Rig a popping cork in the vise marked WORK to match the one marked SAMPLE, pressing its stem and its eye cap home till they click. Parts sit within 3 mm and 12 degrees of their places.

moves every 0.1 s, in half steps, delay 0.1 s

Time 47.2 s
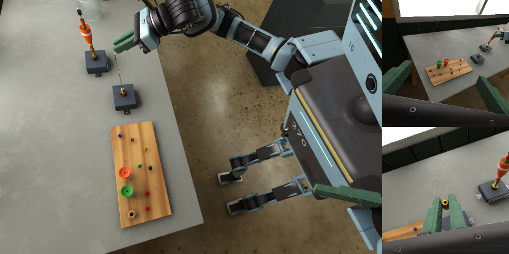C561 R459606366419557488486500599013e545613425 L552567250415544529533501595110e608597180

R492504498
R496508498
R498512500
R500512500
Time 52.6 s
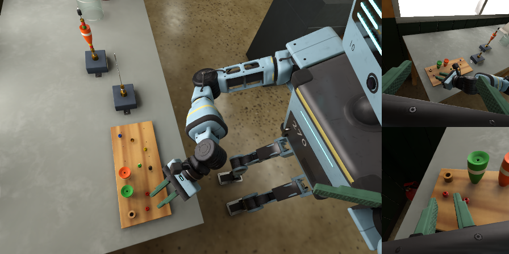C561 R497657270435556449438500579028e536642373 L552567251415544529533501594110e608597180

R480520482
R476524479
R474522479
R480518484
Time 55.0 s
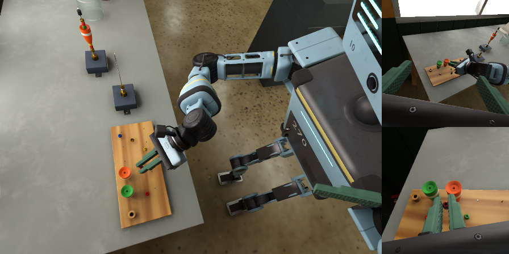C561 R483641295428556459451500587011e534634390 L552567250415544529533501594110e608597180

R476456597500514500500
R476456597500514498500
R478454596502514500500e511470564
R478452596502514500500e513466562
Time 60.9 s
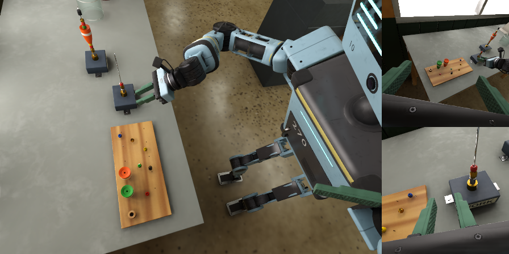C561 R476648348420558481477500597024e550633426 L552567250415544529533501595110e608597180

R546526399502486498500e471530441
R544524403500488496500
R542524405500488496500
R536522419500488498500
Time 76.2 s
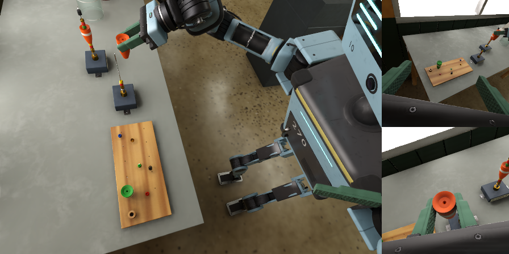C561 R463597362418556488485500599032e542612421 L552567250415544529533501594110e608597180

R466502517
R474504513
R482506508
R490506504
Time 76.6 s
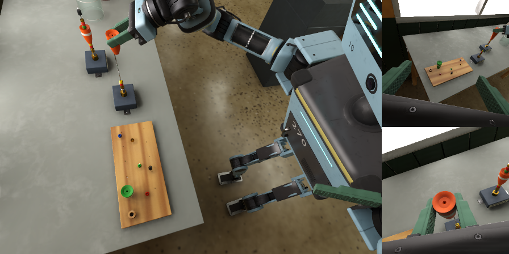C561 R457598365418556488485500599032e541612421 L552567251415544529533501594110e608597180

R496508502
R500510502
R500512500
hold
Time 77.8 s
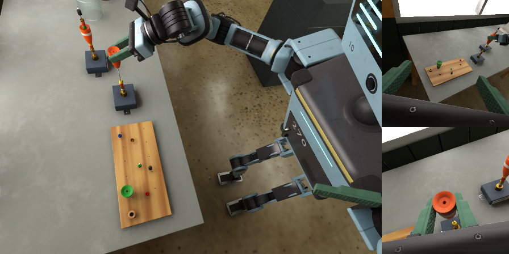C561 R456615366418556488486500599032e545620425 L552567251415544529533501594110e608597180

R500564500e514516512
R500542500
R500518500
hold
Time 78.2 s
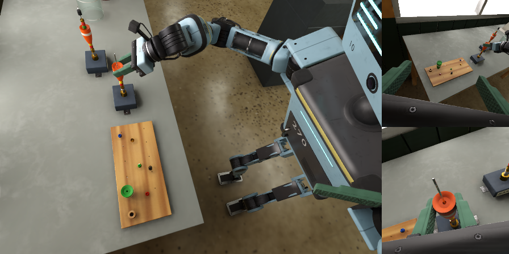C561 R456629366418556488485500599032e548625427 L552567251415544529533501594110e608597180

hold
R500500500500500500515
hold
hold
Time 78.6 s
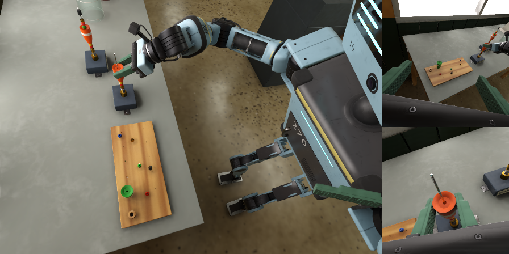C561 R456629366418556488485500599040e548625427 L552567250415544529533501594110e608597180

hold
R502500502
R520500504
R540498505
R562498505
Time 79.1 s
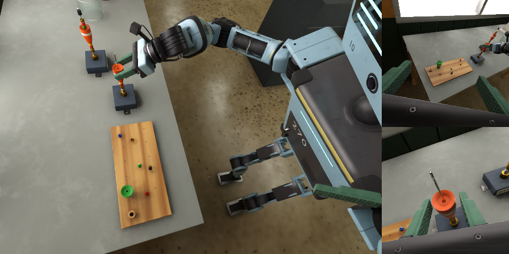C561 R459629366418556488485500599047e551625430 L552567250415544529533501594110e608597180

R574502494500500498497
R559518459502498496507
R538532423502496494497
R526540403502496492500
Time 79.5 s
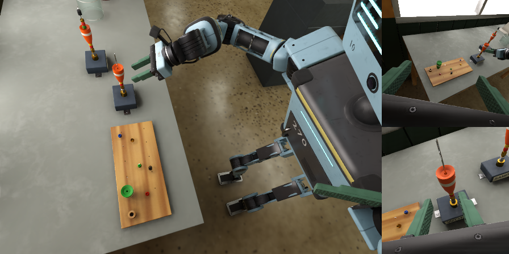C561 R472631361419557487484500599044e551627430 L552567251415544529533501594110e608597180

R522540402502498494495e457526433
R524538401502496494500
R524536401500496494497
R524538401500496494500
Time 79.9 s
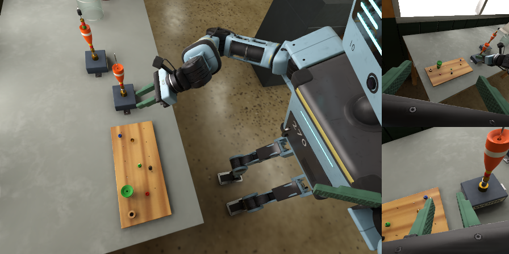C561 R477639342422561486482499598038e544631419 L552567250415544529533501595110e608596180

R524540401502496494497
R524538401502496494500
R524538403500496494497
R522538408500496494500e484514422
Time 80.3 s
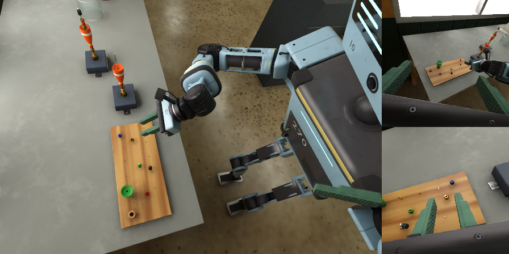C561 R483648318425565484479500598029e537639396 L552567250415544529533501595110e608596180

R522536414502498494500e483498428
R517526432502498496500e483484446
R511516454500498498500e487478468
R506508478e494486486
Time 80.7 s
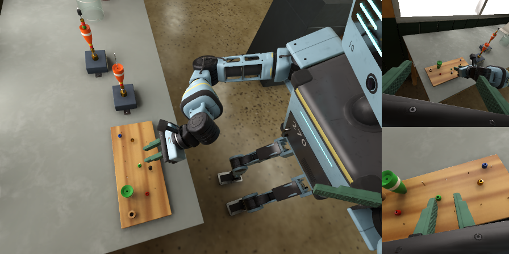C561 R487655302428567484478499597029e534636384 L552567250415544529533501595110e608597180

hold
R500500500
hold
hold
R500500500
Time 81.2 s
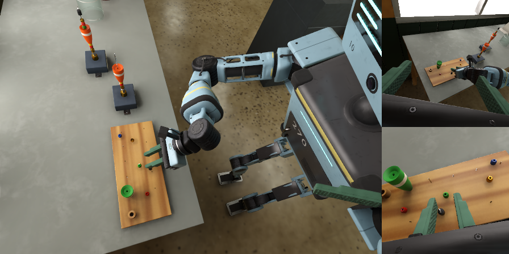C561 R487655300428568483477500597029e534636384 L552567250415544529533501594110e608597180

R494508498
R482518496
R474526495
R472530495
R476528495
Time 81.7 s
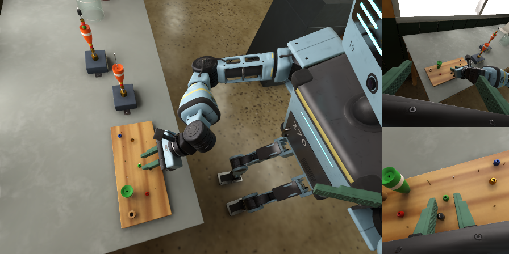C561 R483660299428568483477500597029e534637383 L552567250415544529533501595110e608597180

R482520494
R488512496
R494508498
hold
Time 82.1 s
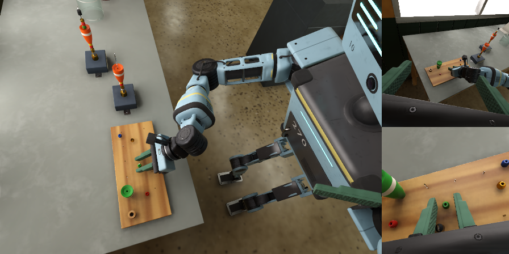C561 R480663298428568483477500597029e535638382 L552567250415544529533501595110e608597180

hold
R500500500500500500471
hold
hold
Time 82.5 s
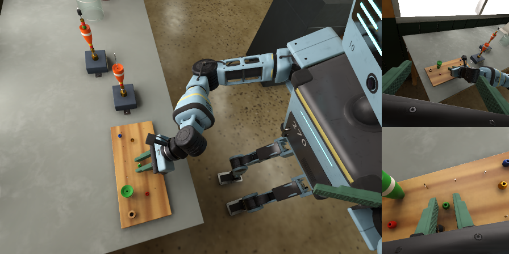C561 R480664298428568483477500597012e535639382 L552567250415544529533501594110e608597180

hold
R500496500
R500484500
R498466504
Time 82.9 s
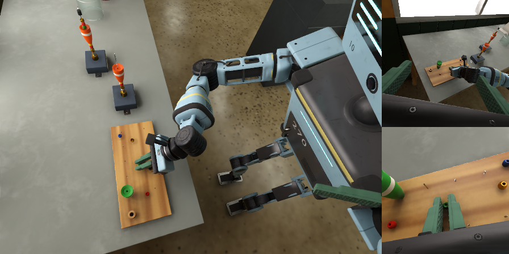C561 R480664298428568483477500597011e535638382 L552567250415544529533501594110e608597180

R494452520
R491442540
R487440560500502500500
R484442576500504500500
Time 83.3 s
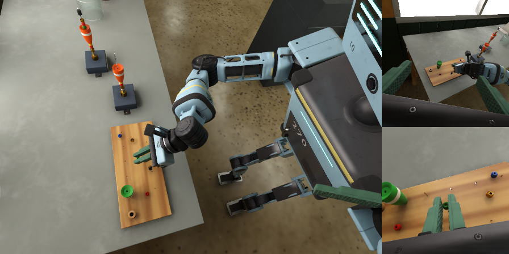C561 R479654302428567483477500597011e533634385 L552567250415544529533501594110e608597180

R484442582
R484442584500504498500
R484440584e509462564
R484440582500504500500
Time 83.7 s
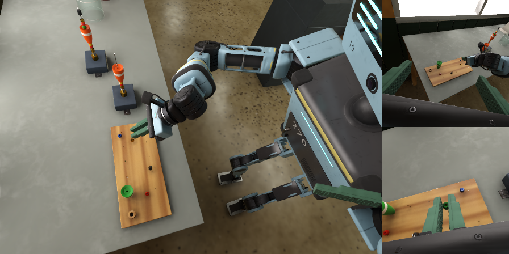C561 R475640322428568485480500598011e535626402 L552567251415544529533501594110e608597180

R484442580
R484442582500502500500
R486442582500502500500
R486442580500504500500
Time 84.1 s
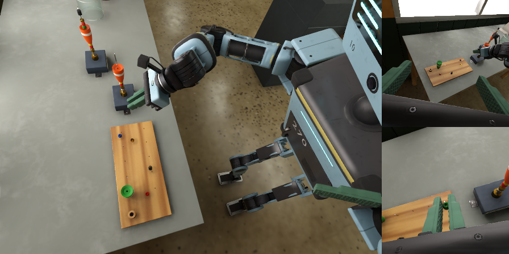C561 R472628337428568486481500598011e537621411 L552567250415544529533501594110e608597180

R484442580
R482440580502504500500
R484442578
R485448570500504500500
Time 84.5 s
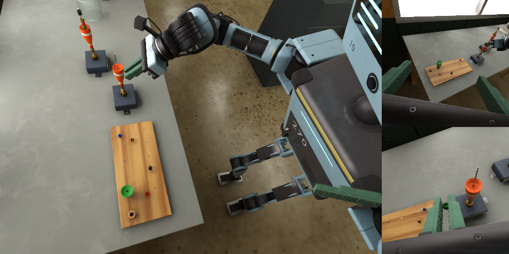C561 R468614357427568488484500599011e542614422 L552567251415544529533501594110e608597180

R489460556
R493474538
R496488518
R498496506
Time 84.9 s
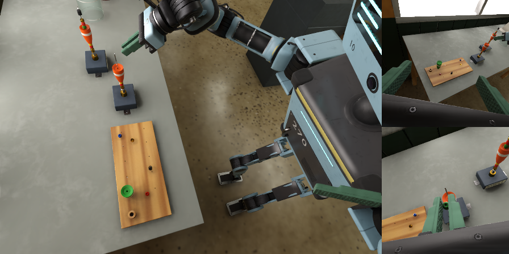C561 R466607367427568489485500599011e544611425 L552567251415544529533501594110e608597180

hold
hold
R486500496
R474500493
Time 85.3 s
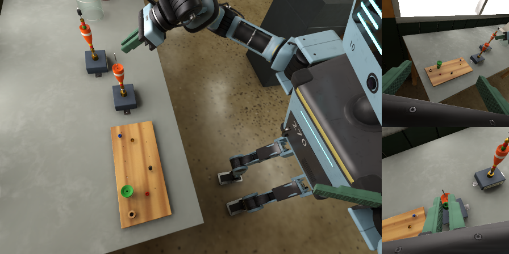C561 R465606368427568490486500599011e545611426 L552567251415544529533501594110e608597180

R466502491
R468502491
R476502493
R484504494
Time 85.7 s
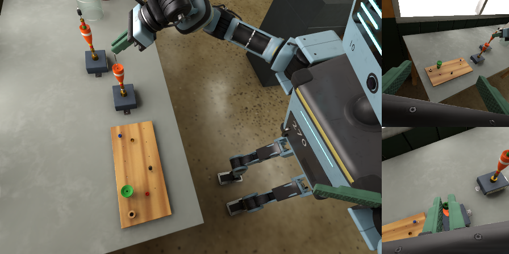C561 R458607366427568489485500599011e542611421 L552567250415544529533501595110e608597180

R490506498
R496508500
R500510500
R500512500
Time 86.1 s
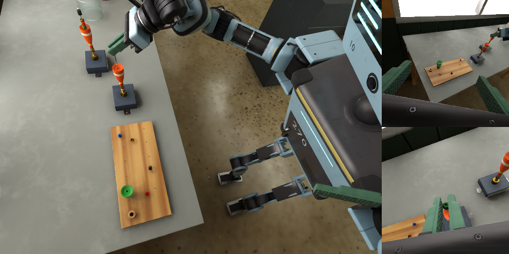C561 R457608366427568489485500599011e541611420 L552567251415544529533501594110e608597180

R500510500
hold
hold
hold
R500516500
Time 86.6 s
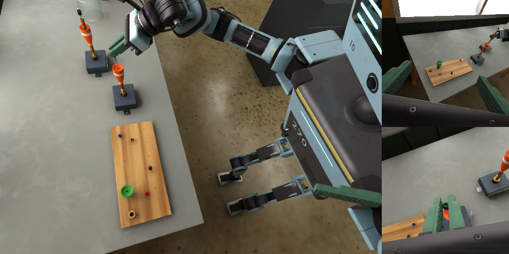C561 R457610366427568490486500599011e541612420 L552567250415544529533501594110e608597180

R500534500e508508512
R500546500
R500550500
R500544500
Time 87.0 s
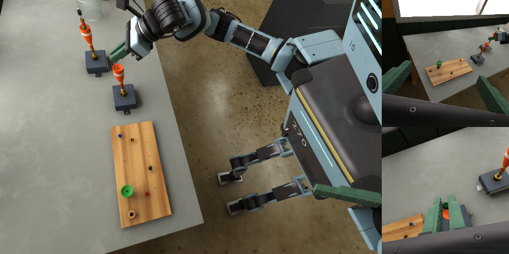C561 R457617366427568490486500599011e543615423 L552567251415544529533501594110e608597180

R500528500
R500514500
hold
hold
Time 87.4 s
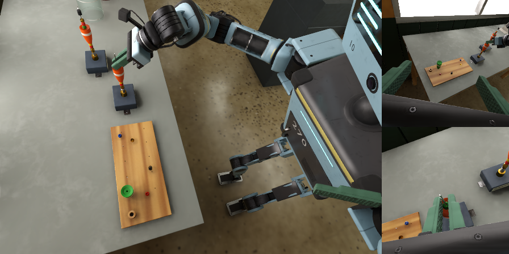C561 R457622366427568490486500599011e544617424 L552567250415544529533501594110e608597180

hold
R500500500500500500517
hold
hold
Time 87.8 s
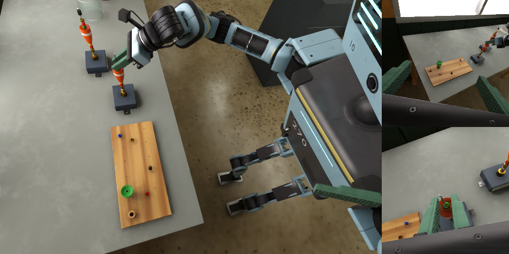C561 R457622366427568490486500599028e544617424 L552567250415544529533501594110e608597180

hold
R510500500
R528498503
R548502499
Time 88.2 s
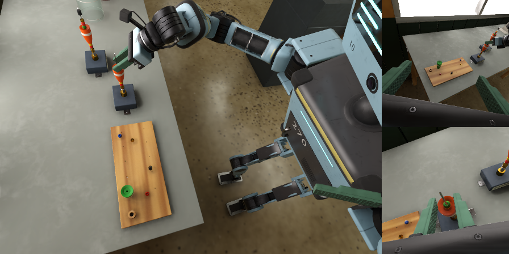C561 R458622366427568489486500599028e544617424 L552567250415544529533501594110e608597180

R562506485500496500500
R557516459498492502500
R543528431498490502500
R532536411500488502500
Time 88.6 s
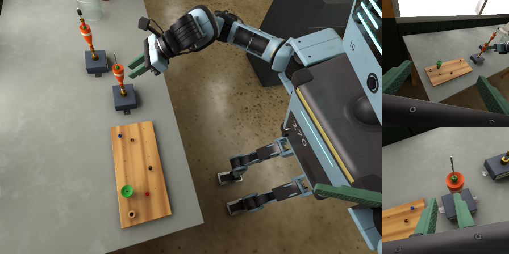C561 R470625360427567486482500598028e548618428 L552567251415544529533501594110e608597180

R528536405500488504500
R528536407498488504500e477522458
R528536409498488504500e477520456
R528538409498488504500
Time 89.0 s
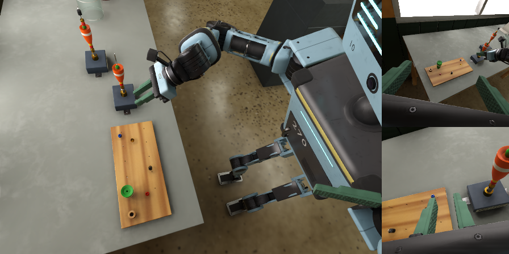C561 R476633340427565479473500596028e543624420 L552567250415544529533501595110e608597180

R530538407498486504500
R530538407498486504500
R530536407498488504500
R530538407498488504500
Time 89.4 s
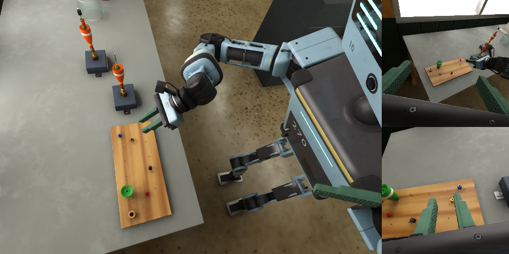C561 R484642317427562471463501593028e538632406 L552567251415544529533501595110e608597180

R530536407498488504500e487522438
R532536407498488504500
R532534407498486504500
R530536409500486502500
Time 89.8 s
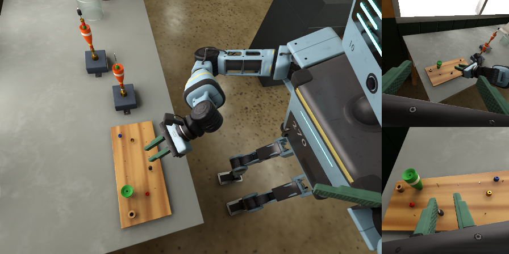C561 R491650297428559463454500589028e536637392 L552567250415544529533501595110e608597180

R528534413500488504500
R524528427498490504500
R519522448498492502500e501508464
R509512470
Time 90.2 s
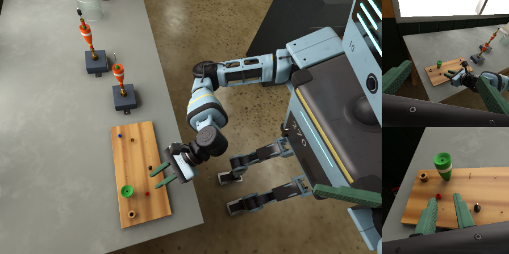C561 R495656282430558458448500586028e536641382 L552567250415544529533501595110e608597180

R504504488
hold
hold
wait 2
R490510494
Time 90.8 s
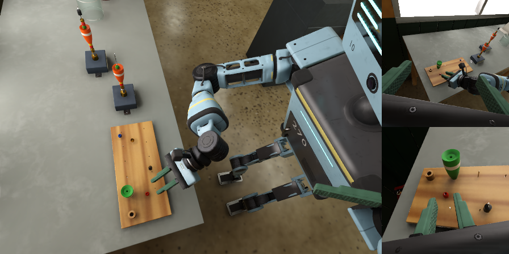C561 R496657280430557457447500585028e536641379 L552567251415544529533501594110e608597180

R478522486
R474526483
R474524483
R478518486
